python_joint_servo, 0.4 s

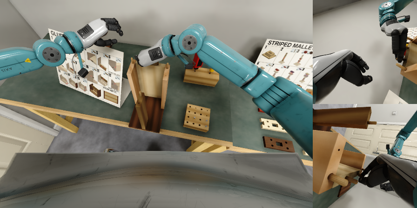R joints 54 20 -59 94 71 -49 -86, 508 56 1088, 68 37 -63, -50 86 -4, 0, tips 15 37 124, 16 56 126, 7 45 65. L joints 71 59 -89 106 -84 -9 145, 551 148 1149, 64 -42 -65, -33 62 -72, 21, tips 15 -29 124, 21 -65 126, 4 -65 126. Torso joints 441. Base. Head 0 62. Camera 95 0 1478, 47 0 -88, 0 -100 0
right.servo_j([0.939, 0.355, -1.023, 1.638, 1.240, -0.849, -1.493])
right.gripper.move(0.000)
right.move_thumb(0.015, 0.037, 0.124)
right.move_index(0.016, 0.056, 0.126)
right.move_middle(0.007, 0.045, 0.065)
left.servo_j([1.246, 1.033, -1.549, 1.842, -1.471, -0.152, 2.525])
left.gripper.move(0.021)
left.move_thumb(0.015, -0.029, 0.124)
left.move_index(0.021, -0.065, 0.126)
left.move_middle(0.004, -0.065, 0.126)
torso.move(0.441)
base.move(0.000, 0.000, 0.000)
head.move(0.000, 1.084)

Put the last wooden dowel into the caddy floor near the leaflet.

right.servo_j([0.863, 0.376, -1.012, 1.755, 0.995, -0.787, -1.292])
right.move_thumb(0.015, 0.044, 0.122)
right.move_index(0.017, 0.048, 0.123)
left.servo_j([1.246, 1.033, -1.549, 1.842, -1.470, -0.152, 2.524])
